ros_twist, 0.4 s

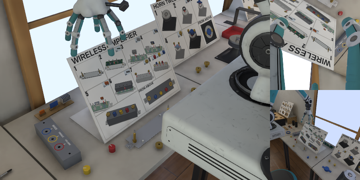R 565 36 1108, 0 0 -100, 47 89 -1, 158, tips 0 -90 147, 85 -28 147, 53 73 147, -53 73 147, -85 -28 147. Base. Camera -80 549 1505, 55 -60 -58, -73 -68 0

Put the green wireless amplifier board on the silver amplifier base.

twist: {linear: {x: 0.066, y: -0.035, z: 0.002}, angular: {x: 0.01, y: 0.01, z: -0.65}}
gripper: {position: 0.158}
thumb: {thumb_x: 0.000, thumb_y: 0.000, thumb_z: 0.000}
index: {index_x: 0.000, index_y: 0.000, index_z: 0.000}
middle: {middle_x: 0.000, middle_y: 0.000, middle_z: 0.000}
ring: {ring_x: 0.000, ring_y: 0.000, ring_z: 0.000}
little: {little_x: 0.000, little_y: 0.000, little_z: 0.000}
cmd_vel: {linear: {x: 0.000, y: 0.000}, angular: {z: 0.000}}
